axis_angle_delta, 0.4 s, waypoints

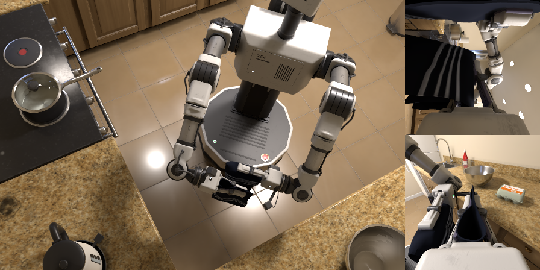R 709 -2 1125, 0 100 -9, 100 0 0, 2. L 619 -20 1088, 0 -100 8, 0 8 100, 2. Camera 1111 -108 2317, -42 -6 -91, -29 95 8

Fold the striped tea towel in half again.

right position: 0.0 0.0 -0.1; gripper: 0.0
left position: 0.0 -0.1 -0.1; rotation: 0.43 0.90 0.04 0.8; gripper: 0.1
